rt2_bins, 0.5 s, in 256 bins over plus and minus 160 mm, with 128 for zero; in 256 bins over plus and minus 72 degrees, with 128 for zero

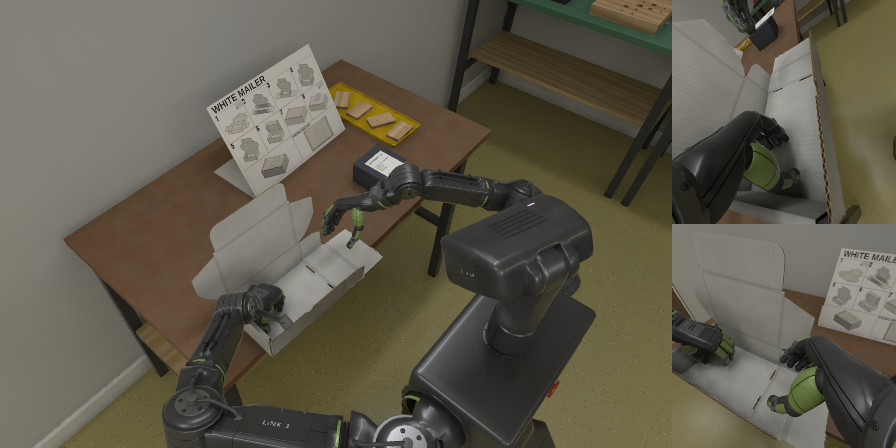R 487 -146 1003, -5 53 -85, 100 9 0, 54, tips 14 13 125, 21 81 125, 4 82 126, -12 83 122, -28 84 109. L 508 73 877, 1 -1 -100, -38 93 -1, 45, tips 16 -16 124, 21 -75 125, 4 -76 125, -13 -77 121, -27 -79 109. Base. Camera -44 455 1984, 44 -49 -76, -75 -66 0

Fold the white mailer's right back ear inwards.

0 139 99 109 136 129 120 98 128 126 128 128 131 128 128 130 128 128 130 128 128 130 128 129 128 128 128 128 128 136 128 128 128 128 127 128 128 127 127 128 128 128 128 128 128 128 128 128
